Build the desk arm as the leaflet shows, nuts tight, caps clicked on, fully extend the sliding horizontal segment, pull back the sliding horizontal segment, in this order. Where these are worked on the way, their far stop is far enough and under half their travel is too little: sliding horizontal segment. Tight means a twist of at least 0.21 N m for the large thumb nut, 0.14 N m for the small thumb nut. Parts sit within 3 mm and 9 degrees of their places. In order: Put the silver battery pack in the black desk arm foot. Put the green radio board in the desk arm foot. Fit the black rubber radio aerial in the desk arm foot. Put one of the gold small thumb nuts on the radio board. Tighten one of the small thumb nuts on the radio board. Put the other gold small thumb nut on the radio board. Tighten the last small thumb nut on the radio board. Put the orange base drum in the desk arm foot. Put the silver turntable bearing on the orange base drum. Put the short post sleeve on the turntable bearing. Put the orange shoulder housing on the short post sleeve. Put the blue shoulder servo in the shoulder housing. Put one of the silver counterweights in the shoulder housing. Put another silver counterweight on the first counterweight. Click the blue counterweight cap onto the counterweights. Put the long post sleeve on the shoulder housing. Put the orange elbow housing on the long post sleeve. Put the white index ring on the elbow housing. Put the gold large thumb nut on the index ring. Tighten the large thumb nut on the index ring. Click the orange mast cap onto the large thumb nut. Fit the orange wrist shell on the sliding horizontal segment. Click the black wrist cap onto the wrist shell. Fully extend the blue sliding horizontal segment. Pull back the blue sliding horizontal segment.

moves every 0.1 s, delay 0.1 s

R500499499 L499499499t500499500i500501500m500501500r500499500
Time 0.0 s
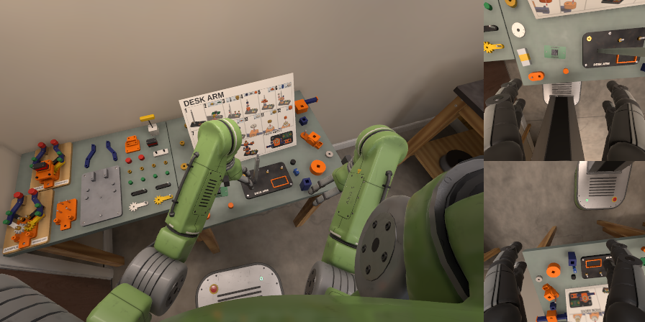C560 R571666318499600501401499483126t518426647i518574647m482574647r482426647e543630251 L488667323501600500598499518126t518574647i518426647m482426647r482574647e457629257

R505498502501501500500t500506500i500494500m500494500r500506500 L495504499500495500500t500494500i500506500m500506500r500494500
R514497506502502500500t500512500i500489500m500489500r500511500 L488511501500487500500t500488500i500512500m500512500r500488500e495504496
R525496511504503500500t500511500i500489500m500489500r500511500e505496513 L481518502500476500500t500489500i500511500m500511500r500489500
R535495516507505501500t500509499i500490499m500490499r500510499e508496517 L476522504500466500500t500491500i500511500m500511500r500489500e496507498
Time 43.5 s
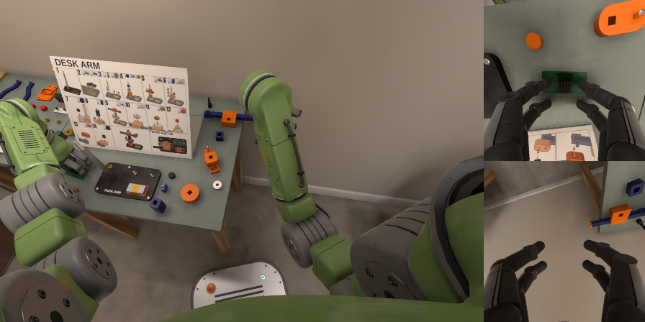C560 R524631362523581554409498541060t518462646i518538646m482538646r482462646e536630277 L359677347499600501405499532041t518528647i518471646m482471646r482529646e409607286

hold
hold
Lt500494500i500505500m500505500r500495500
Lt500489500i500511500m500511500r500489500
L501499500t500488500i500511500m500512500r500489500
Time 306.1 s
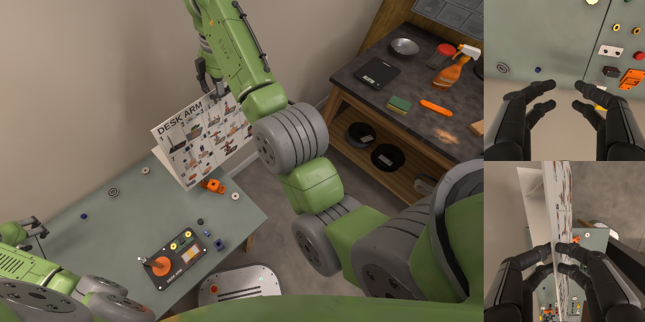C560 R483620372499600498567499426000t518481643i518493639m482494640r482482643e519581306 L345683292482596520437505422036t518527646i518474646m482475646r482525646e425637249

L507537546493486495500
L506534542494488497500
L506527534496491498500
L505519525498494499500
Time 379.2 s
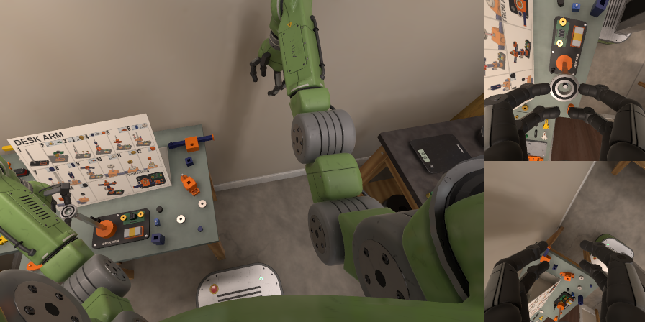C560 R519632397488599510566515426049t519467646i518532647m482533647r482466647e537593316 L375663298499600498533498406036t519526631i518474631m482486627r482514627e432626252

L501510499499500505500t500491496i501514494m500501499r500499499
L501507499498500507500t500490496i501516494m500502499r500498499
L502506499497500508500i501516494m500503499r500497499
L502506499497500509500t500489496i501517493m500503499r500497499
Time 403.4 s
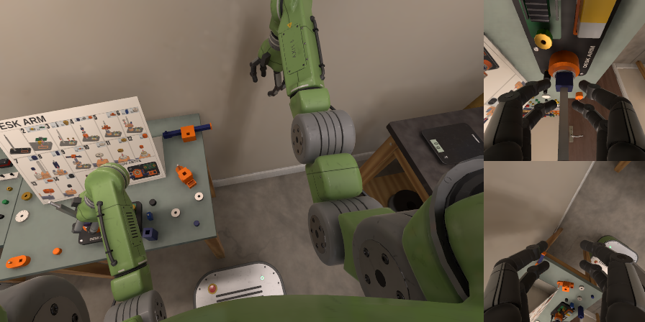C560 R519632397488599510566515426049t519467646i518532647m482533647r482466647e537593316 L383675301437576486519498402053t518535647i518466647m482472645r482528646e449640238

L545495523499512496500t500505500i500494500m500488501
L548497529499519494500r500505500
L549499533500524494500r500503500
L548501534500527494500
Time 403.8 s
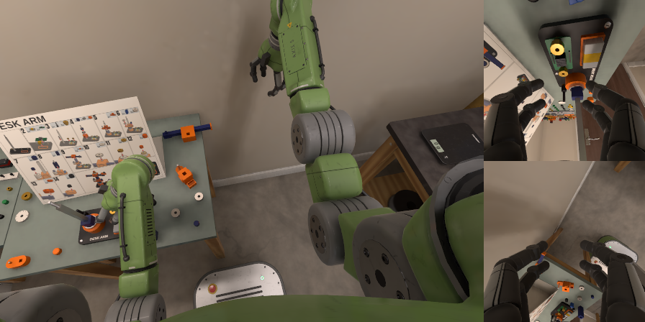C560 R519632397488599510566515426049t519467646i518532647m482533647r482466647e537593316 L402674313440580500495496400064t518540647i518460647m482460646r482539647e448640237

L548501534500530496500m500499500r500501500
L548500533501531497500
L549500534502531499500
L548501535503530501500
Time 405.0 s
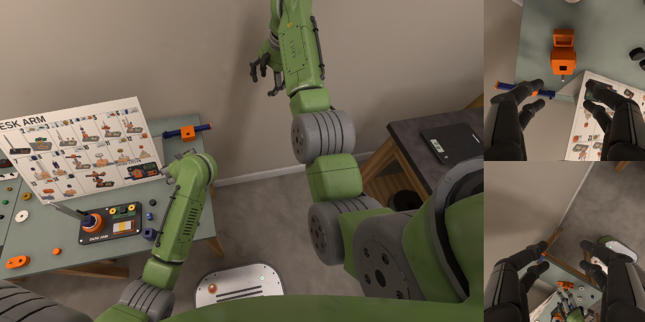C560 R519632397488599510566515426049t519467646i518532647m482533647r482466647e537593316 L445675346456577547424497435064t518540647i518460647m482460646r482540647e450641243

hold
hold
hold
hold
L501511501
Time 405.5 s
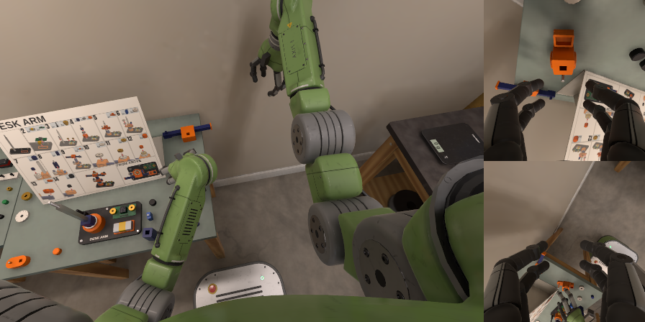C560 R519632397488599510566515426049t519467646i518532647m482533647r482466647e537593316 L445675346457577547424497435064t518540647i518460647m482460646r482540647e450641243

L502522501501500500500
L502526500
L502523499
L501514499
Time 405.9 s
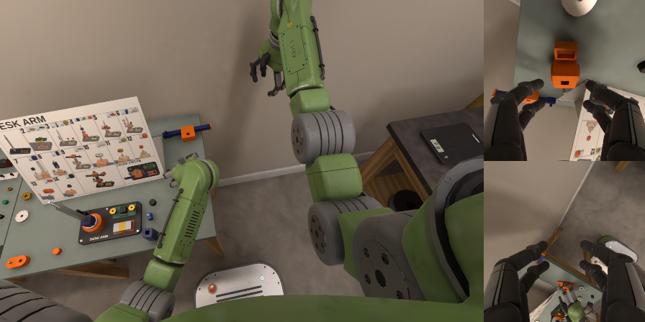C560 R519632397488599510566515426049t519467646i518532647m482533647r482466647e537593316 L446685346456576548424498435064t518540647i518460647m482460646r482540647e450643242

hold
hold
hold
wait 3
L499499499t500494500i500506500m500506500r500494500
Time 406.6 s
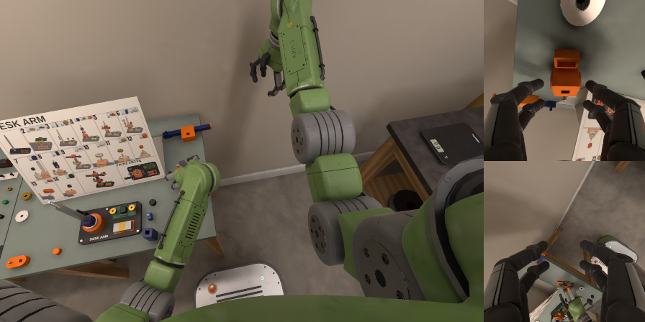C560 R519632397488599510566515426049t519467646i518532647m482533647r482466647e537593316 L446686346457576548424498435064t518540647i518460647m482460646r482540647e450643242

L499499498t500489500i500511500m500511500r500489500
Lt500488500i500512500m500512500r500488500
Lt500488500i500512500m500512500r500488500
Lt500496499i500505499m500505499r500495499
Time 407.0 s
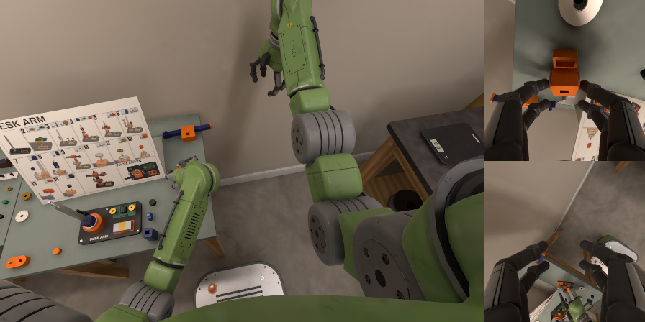C560 R519632397488599510566515426049t519467646i518532647m482533647r482466647e537593316 L446686346457576548424498435041t518528647i518471647m482472647r482528647e450643242

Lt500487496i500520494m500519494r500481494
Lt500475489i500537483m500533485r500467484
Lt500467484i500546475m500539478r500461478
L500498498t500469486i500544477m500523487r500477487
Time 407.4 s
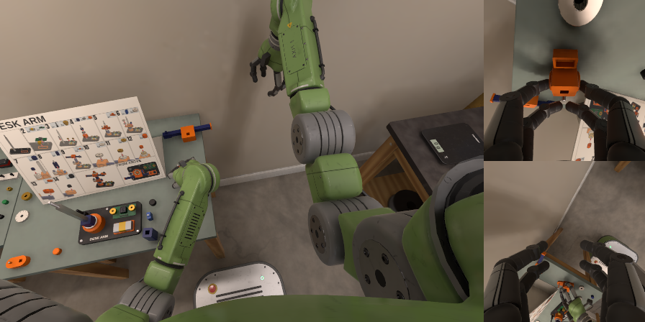C560 R519632397488599510566515426049t519467646i518532647m482533647r482466647e537593316 L446686346457576548424498435037t518526646i518473646m482495638r482505638e450643242

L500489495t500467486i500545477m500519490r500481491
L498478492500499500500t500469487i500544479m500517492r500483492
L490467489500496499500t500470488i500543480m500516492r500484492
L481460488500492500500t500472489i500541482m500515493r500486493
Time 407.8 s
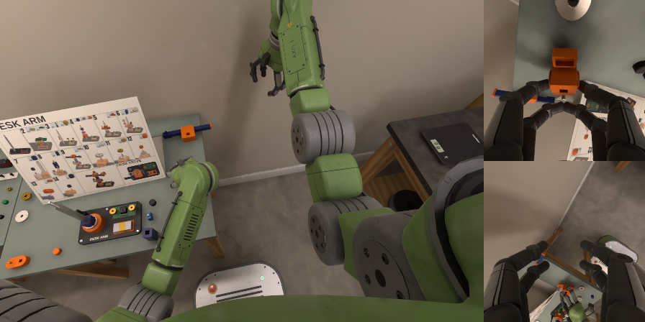C560 R519632397488599510566515426049t519467646i518532647m482533647r482466647e537593316 L444678343456577547425498433037t518525646i518472646m482495640r482505639e449642240

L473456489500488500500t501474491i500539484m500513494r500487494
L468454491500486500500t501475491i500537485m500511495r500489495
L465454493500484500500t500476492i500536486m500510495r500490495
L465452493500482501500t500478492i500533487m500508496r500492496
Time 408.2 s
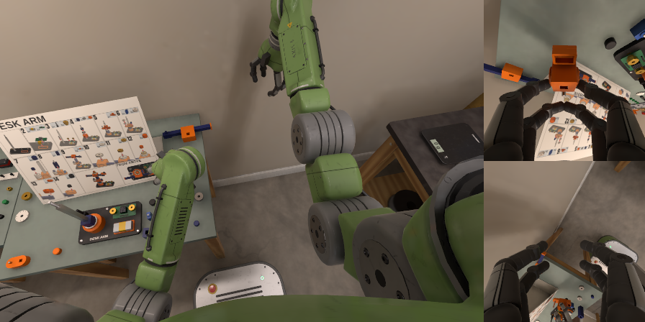C560 R519632397488599510566515426049t519467646i518532647m482533647r482466647e537593316 L432660339449577539438499421037t519526646i518472646m482494640r482505640e450639243

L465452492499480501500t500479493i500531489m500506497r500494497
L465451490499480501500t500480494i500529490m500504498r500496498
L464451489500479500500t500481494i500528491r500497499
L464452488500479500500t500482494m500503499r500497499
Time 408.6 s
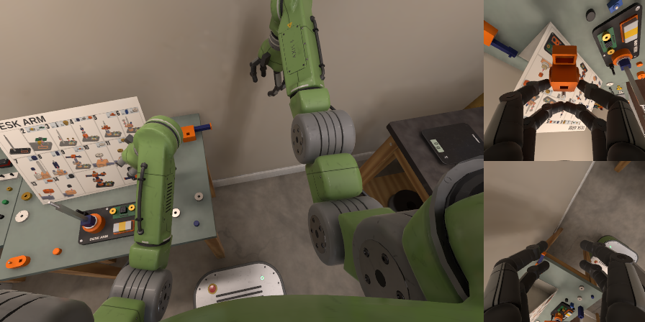C560 R519632397488599510566515426049t519467646i518532647m482533647r482466647e537593316 L418641335440577524461499408038t519526647i518472647m482494641r482506640e450633253

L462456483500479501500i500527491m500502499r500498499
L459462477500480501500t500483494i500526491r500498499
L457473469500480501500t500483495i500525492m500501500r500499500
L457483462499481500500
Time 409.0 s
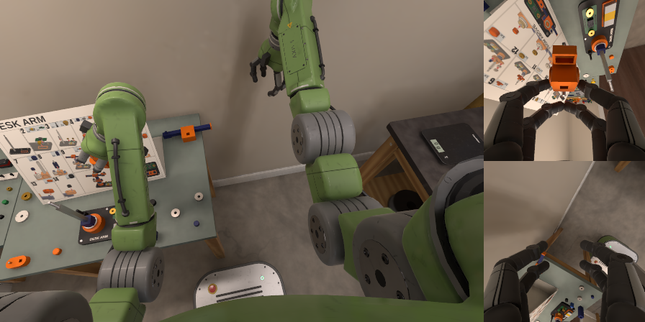C560 R519632397488599510566515426049t519467646i518532647m482533647r482466647e537593316 L401626326436577507488499401038t519526647i518472647m482493641r482506641e447624259

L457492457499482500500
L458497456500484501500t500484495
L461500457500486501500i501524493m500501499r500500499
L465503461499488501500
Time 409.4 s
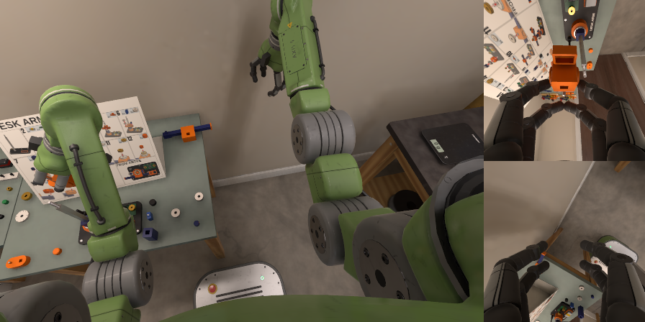C560 R519632397488599510566515426049t519467646i518532647m482533647r482466647e537593316 L385624308436577493511499401038t519526647i518472647m482493641r482507641e443623254

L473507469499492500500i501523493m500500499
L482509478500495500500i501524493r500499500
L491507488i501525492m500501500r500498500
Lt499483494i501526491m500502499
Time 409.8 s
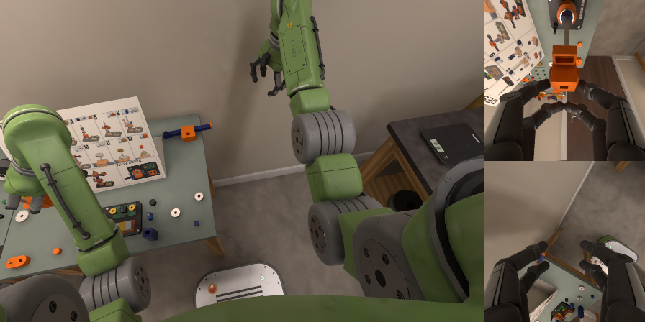C560 R519632397488599510566515426049t519467646i518532647m482533647r482466647e537593316 L377627299437577488519499402038t519526647i518472647m482492641r482507641e442626251

Li501526491m500503499r500498499
L501499499i501525492m500502499
Lt500483495i501525492
hold
hold
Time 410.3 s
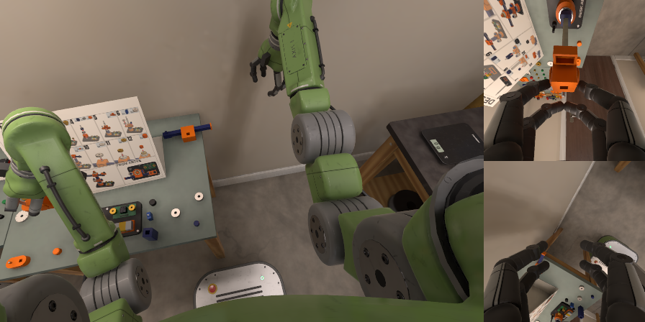C560 R519632397488599510566515426049t519467646i518532647m482533647r482466647e537593316 L377627299437577487519499402038t518526647i518472647m482493641r482507641e442626251

L500501499500500497500
L500503499501499495500
L500507499501499496500
L500512500
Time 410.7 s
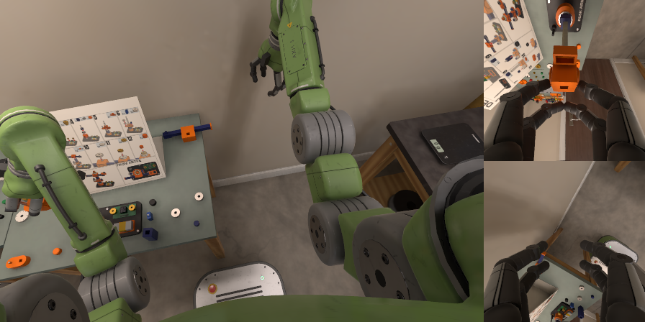C560 R519632397488599510566515426049t519467646i518532647m482533647r482466647e537593316 L377629299441580487520499402038t518526647i518472647m482493641r482507641e442626252

L500514499t500484495i501524492m500501500r500499500
L500513499
L500510499
L501509499
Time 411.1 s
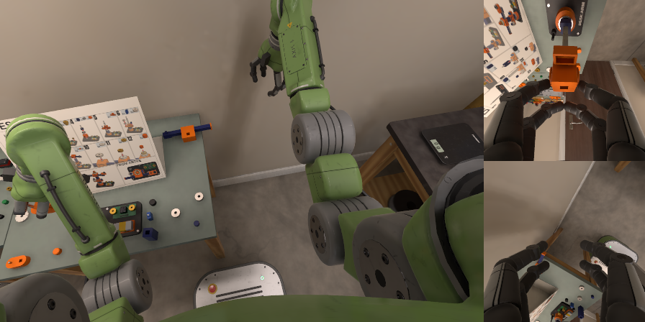C560 R519632397488599510566515426049t519467646i518532647m482533647r482466647e537593316 L376634299441580487520499402038t518526647i518472647m482493641r482507641e442629251

L501508499
L501509500
L501512500
L501518500
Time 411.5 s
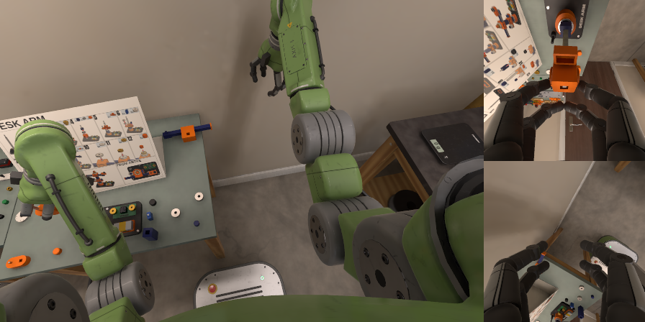C560 R519632397488599510566515426049t519467646i518532647m482533647r482466647e537593316 L376639299441580487520499402038t518526647i518472647m482493641r482507641e442632250

L501525500
L501530500
L500535499
L500537499
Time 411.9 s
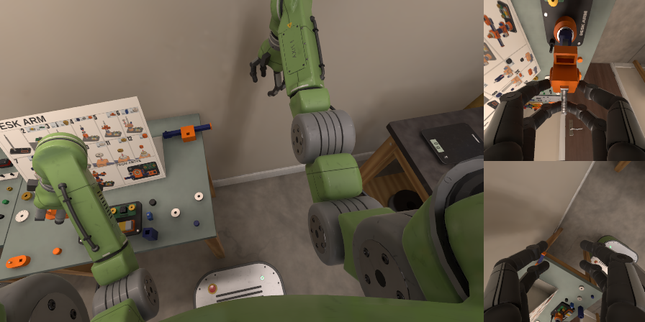C560 R519632397488599510566515426049t519467646i518532647m482533647r482466647e537593316 L377651299441580487520498402038t518527647i518472646m482493641r482507641e444637247

L500536498
L501531498
L501523498
L500516498
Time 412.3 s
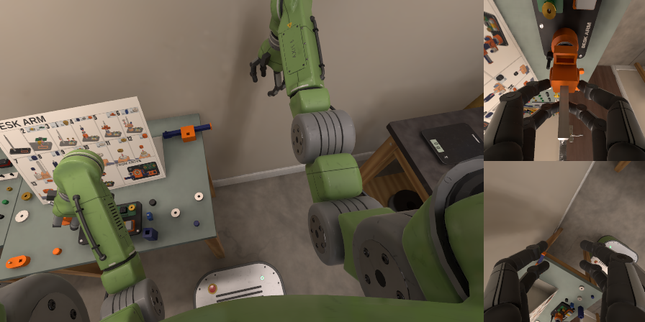C560 R519632397488599510566515426049t519467646i518532647m482533647r482466647e537593316 L377664299441580487520499402038t518526647i518472646m482493641r482507641e446641242

L500509499
L500506499
L500504499
L499503499
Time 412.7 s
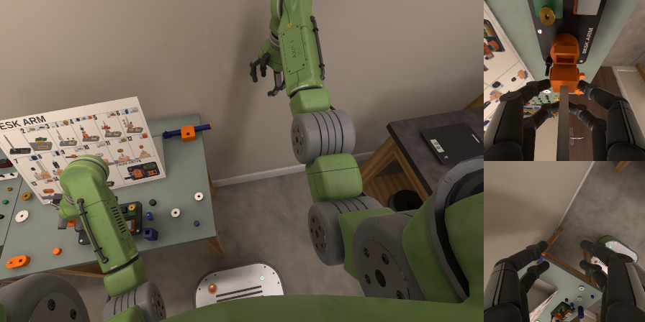C560 R519632397488599510566515426049t519467646i518532647m482533647r482466647e537593316 L377667299441580487520499402038t518526647i518472646m482493641r482507641e446642241

L499503499
L499504499500500499500
Lt501483494i500525492m500502499r500498499
hold
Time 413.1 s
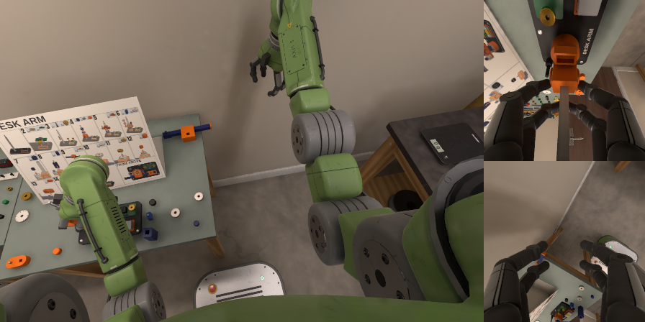C560 R519632397488599510566515426049t519467646i518532647m482533647r482466647e537593316 L376667299441580487520499402038t518526647i518472646m482493641r482507641e446642242

hold
L500501499t500491498i500513497m500501500r500499500
L500499498t499500500i500500501m500500501r500500501
L500499498t500501500i500499500m500499500r500501500
Lt500501500i500499500m500498500r500502500
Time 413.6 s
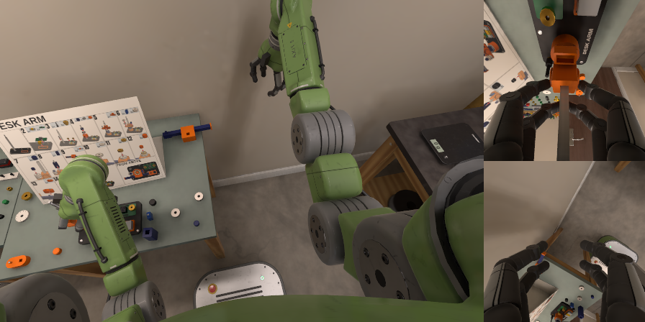C560 R519632397488599510566515426049t519467646i518532647m482533647r482466647e537593316 L377667299442580487520499402041t518528647i518471647m482492642r482507642e446642242

L500499499t500502500i500499500m500497500r500503500
L502498499t500503500i500498500m500497500r500503500
L511496501t500508500i500492500m500484503r500516503
L522496504500500501500m500480504r500521504
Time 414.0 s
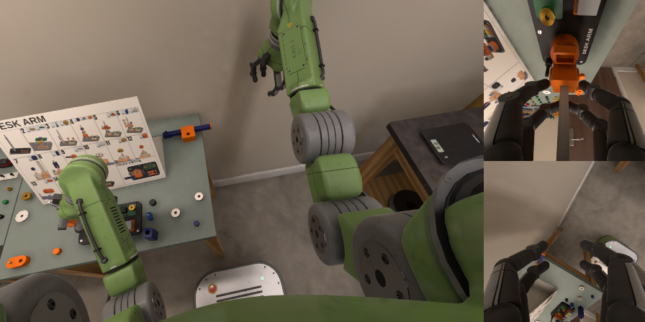C560 R519632397488599510566515426049t519467646i518532647m482533647r482466647e537593316 L377667299442580487520499402046t518531647i518469647m482489642r482511642e447642241

L537499506499499503500t500503500i500495500m500481504r500519504
L549505507498497506500t501499500i500500499m500488502r500512502
L556513508497495510500i500503500r500506501
L557520509496493512500i500502500r500504501
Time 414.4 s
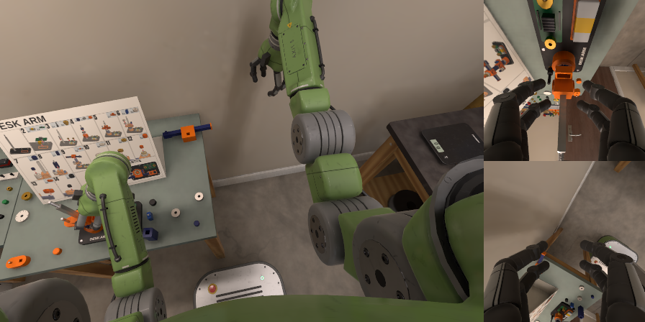C560 R519632397488599510566515426049t519467646i518532647m482533647r482466647e537593316 L393667302437576484522498403055t518535647i518464647m482468646r482532646e448641239

L555522508496493513500m500498500
L550522507496494512500r500501500
L541519506497496509500
L530515504499497505500
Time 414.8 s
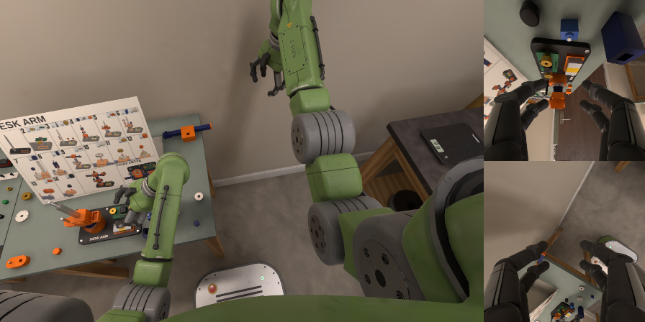C560 R519632397488599510566515426049t519467646i518532647m482533647r482466647e537593316 L415675305426562475531498405053t519534647i518465647m482466646r482534647e450640246

L517508501
hold
hold
hold
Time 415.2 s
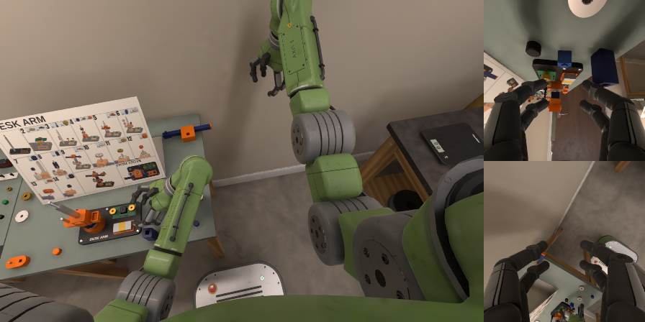C560 R519632397488599510566515426049t519467646i518532647m482533647r482466647e537593316 L421678306425560473533499406053t519534647i518465647m482466646r482534647e451638247

hold
hold
hold
L500509501t500497500i500503500m500502500r500497500e501500505
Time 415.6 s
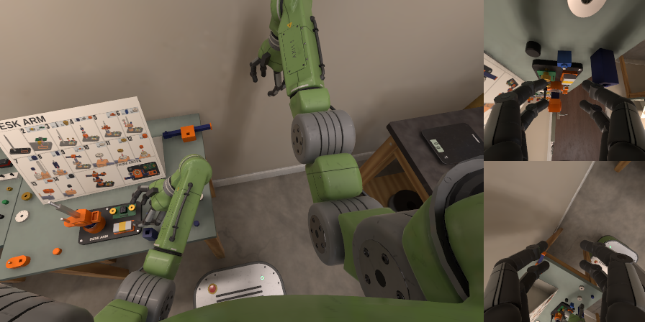C560 R519632397488599510566515426049t519467646i518532647m482533647r482466647e537593316 L421678306425560473533498406053t519534647i518465647m482466646r482534647e451638247

L500519502t500491500i500509500m500508500r500492500e501502507
L500523501t500498500i500502500m500501500r500498500
L500520499500500500500t500490498i500514497m500514498r500486497
L500511499t500497500i500503500m500502500r500498500
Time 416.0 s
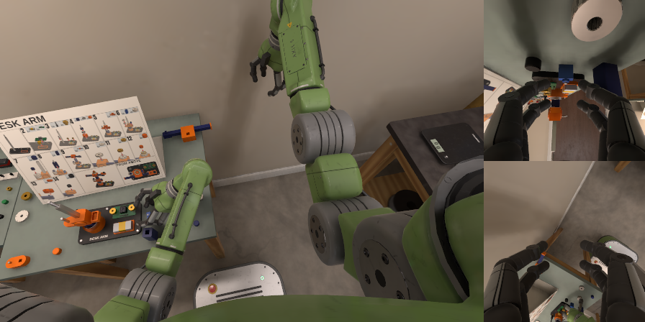C560 R519632397488599510566515426049t519467646i518532647m482533647r482466647e537593316 L421686306425560472533498406040t519528646i518472646m482472646r482527646e451640249

L500504499500500500500t500496500i500504500m500504500r500496500
Lt500494498i500509498m500508498r500492498
Lt500482494i500526491m500525491r500474491
Lt500501501i500500501m500499501r500501501
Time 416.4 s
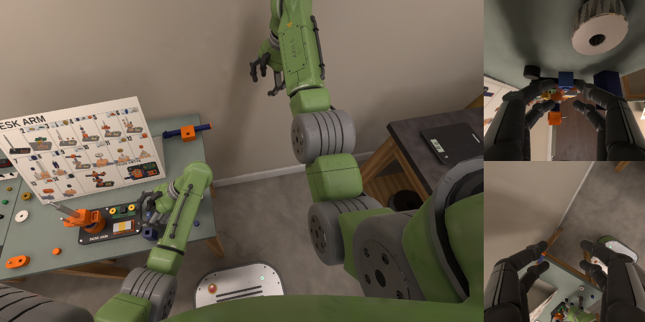C560 R519632397488599510566515426049t519467646i518532647m482533647r482466647e537593316 L420687306425560472533498406019t519518644i518484644m482485643r482514643e451640249

Li500493503m500492504
Li500492503m500488505
hold
Li500499500
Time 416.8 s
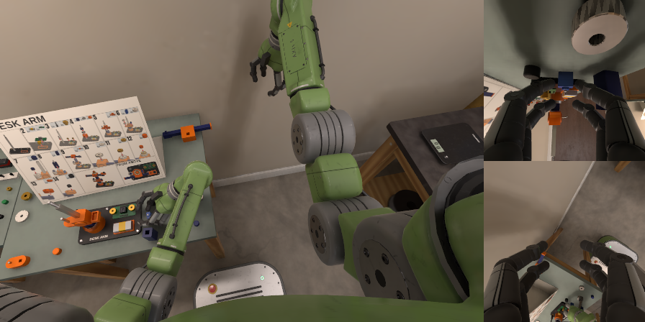C560 R519632397488599510566515426049t519467646i518532647m482533647r482466647e537593316 L420687306425560472533498406031t519524647i518477647m482477647r482523646e451640249

Lt500499500
Lt500497500i500505499m500503500r500498500
L500499498t500495500i500506500m500505500r500495500
L500499497t500495500m500505500
Lt500495500i500505500m500505500r500495500
L500500498t500495500i500502500m500505500r500495500
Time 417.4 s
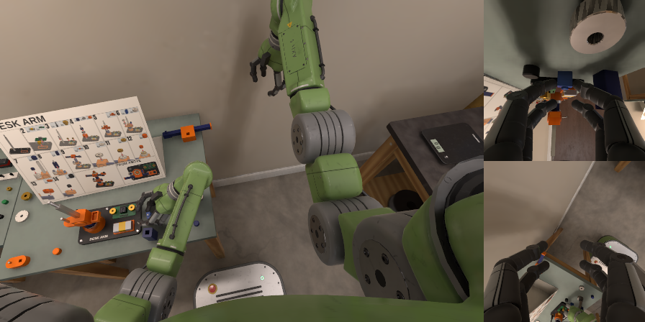C560 R519632397488599510566515426049t519467646i518532647m482533647r482466647e537593316 L421687306425560472533498406021t519519647i518481647m482482647r482519646e451640249

Lt499500500i500501499r500495500
Lt500489495i500518492m500515493r500486494
Lt500479490i500533484m500528485r500473486
Lt500476488i500535482m500528483r500473484
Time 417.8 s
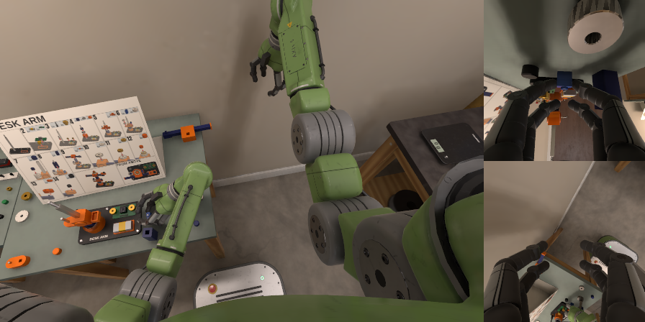C560 R519632397488599510566515426049t519467646i518532647m482533647r482466647e537593316 L421687306425560472533498406018t519517647i518483646m482493643r482508643e451640249

L499498500t500478490i500531485m500518490r500482490
L497490501t500479490i500529486m500516491r500484491
L494481504t500480491i500528487m500515492r500485492
L489472511t500481491i500527487m500514492r500486492
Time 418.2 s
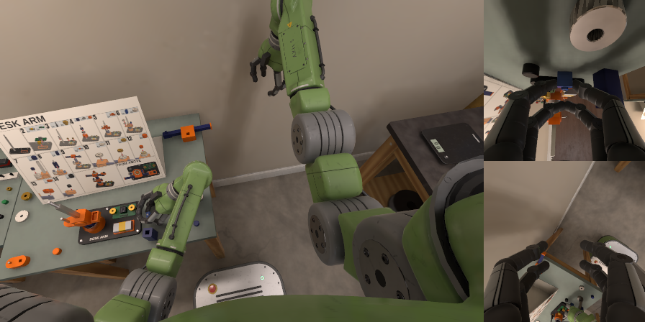C560 R519632397488599510566515426049t519467646i518532647m482533647r482466647e537593316 L420685306425560472533498406017t519516646i518484646m482496642r482506642e451639249

L485466517i500527488m500514493r500486493
L483463521t500482492i500526488m500513493r500487493
L482465520
L484471516
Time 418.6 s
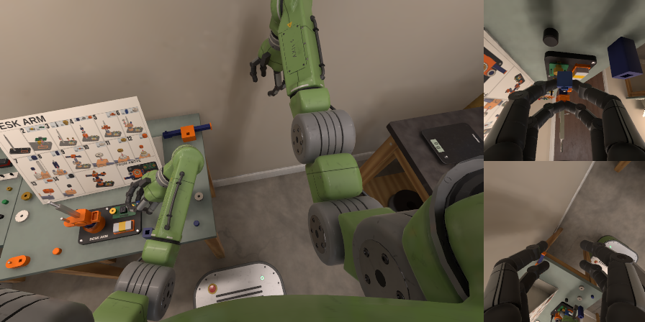C560 R519632397488599510566515426049t519467646i518532647m482533647r482466647e537593316 L414671314425560472533498406017t519516646i518483646m482495642r482506642e451635256

L487479511
L493488506
hold
hold
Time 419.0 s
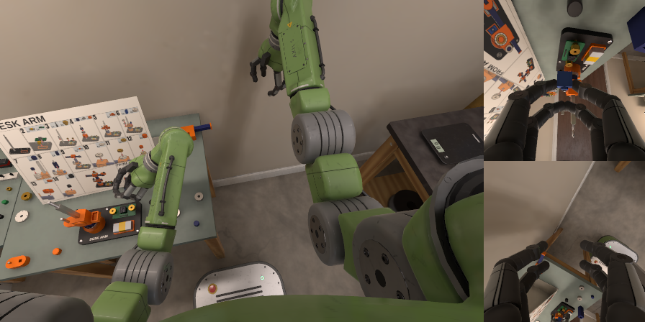C560 R519632397488599510566515426049t519467646i518532647m482533647r482466647e537593316 L409664318425560472533498406017t519516646i518483646m482495642r482506642e450633259

hold
R500497499 L500498499
R500491499e500491502 L500491499e500491502
R500482499e500482501 L500483499e500482502
R500474499e500476501 L500475499e500476502
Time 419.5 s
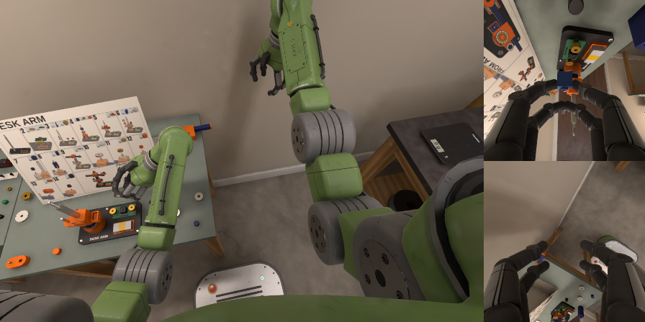C560 R519632397488599510566515426049t519467646i518532647m482533647r482466647e537591316 L409664318425560472533498406017t519516646i518483646m482495642r482506642e450632259

R500471498e500474502 L501471498e500475502
R500472498e500474502 L501472498e500475502
R500474498e500475501 L500475499e500475502
R500478499e500477501 L500478500e500477502
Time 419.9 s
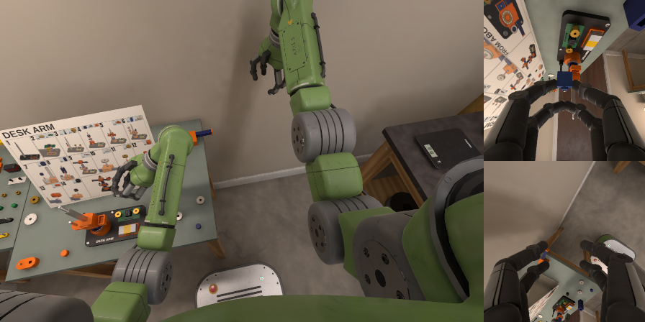C560 R519630397488599510566515426049t519467646i518532647m482533647r482466647e537591316 L409663318425560472533498406017t519516646i518483646m482495642r482506642e450631259

R500483499e500480501 L500482500e500480502
R500491499e500489501 Le500488501
hold
hold
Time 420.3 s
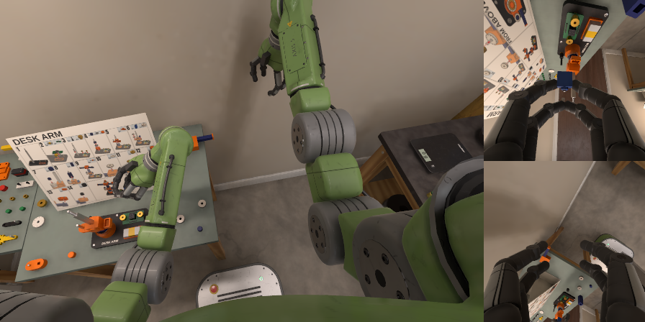C560 R519632397488599510566515426049t519467646i518532647m482533647r482466647e537593316 L409664318425560472533498406017t519516646i518483646m482495642r482506642e450633259

hold
hold
hold
B499508501
B496522501
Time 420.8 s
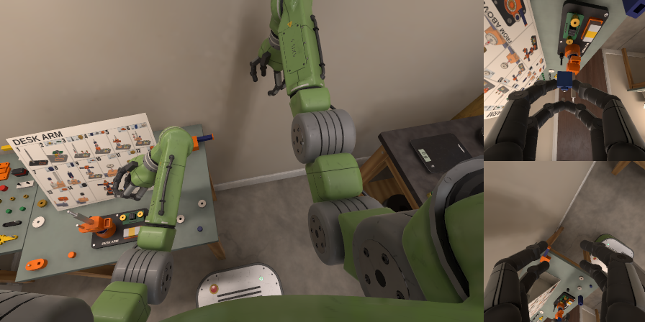C560 R519632397488599510566515426049t519467646i518532647m482533647r482466647e536593316 L409664318425560472533498406017t519516646i518483646m482495642r482506642e450633258

B494536502
B493541503
B493538503
L497500498 B495525502
